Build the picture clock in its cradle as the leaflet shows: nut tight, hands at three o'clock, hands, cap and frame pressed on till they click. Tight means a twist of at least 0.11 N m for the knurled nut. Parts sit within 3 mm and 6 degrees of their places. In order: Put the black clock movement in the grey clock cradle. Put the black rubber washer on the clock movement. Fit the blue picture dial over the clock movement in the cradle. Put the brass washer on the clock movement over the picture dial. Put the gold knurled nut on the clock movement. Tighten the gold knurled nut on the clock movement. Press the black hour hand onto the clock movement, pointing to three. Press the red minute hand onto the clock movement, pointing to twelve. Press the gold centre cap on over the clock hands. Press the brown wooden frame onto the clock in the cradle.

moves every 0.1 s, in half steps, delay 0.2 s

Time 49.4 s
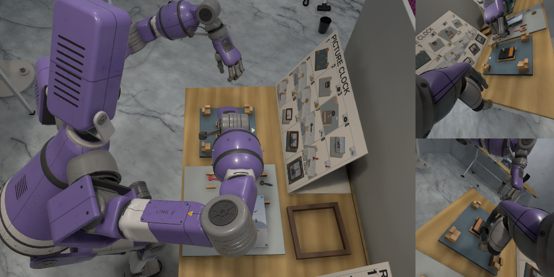C560 R503738393499600500496500600009t518530607i518563608m506544565r490542557e503668298 L505738452500600500435500576030t515476624i521431626m504431625r488430622e423715473

R505498517500528500500e503502514
R505498517500518500500e504504516
R506500519500512500500e503500518
R507500523500508500500
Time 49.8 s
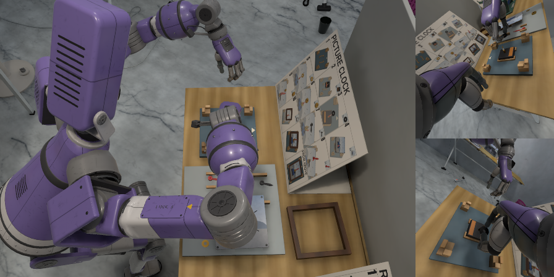C560 R504737397500600500519500598009t518530607i518563608m506544565r490542557e503667302 L505738452500600500435500576030t515476624i521431626m504431625r488430622e423715473

R508502525500506500500
R509506522502508499500
R506512519502510499500
R505516511500512500500
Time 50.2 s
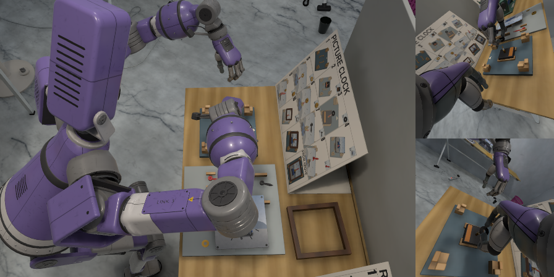C560 R505737402500600500525500597009t518530607i518563608m506544565r490542557e504667307 L505738452500600500435500576030t515476624i521431626m504431625r488430622e423715473

R502518504500512500500
R500512500
hold
hold
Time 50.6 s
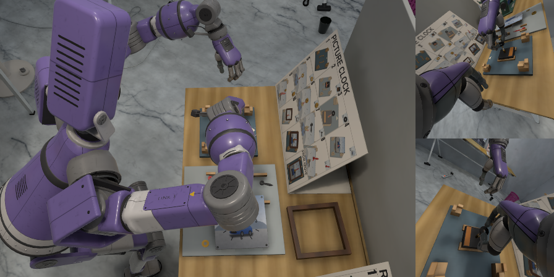C560 R506741404500600500533500595009t518530607i518563608m506544565r490542557e505667310 L505738452500600500435500576030t515476624i521431626m504431625r488430622e423715473

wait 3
R502502499501500502500
R502502499502500504500
R502504499501500508500
R502504499502500510500
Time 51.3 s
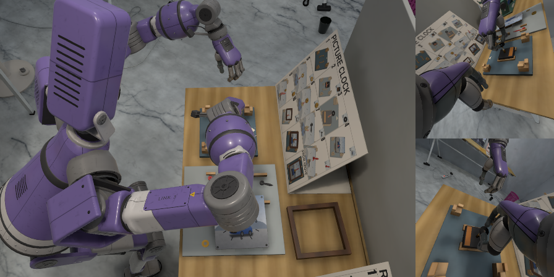C560 R506741404499600501533500595009t518530607i518563608m506544565r490542557e505668310 L505738452500600500435500576030t515476624i521431626m504431625r488430622e423715473

R501504497504500509500
R501506497503500507500e500502496
R502518499e502504504
R500530500
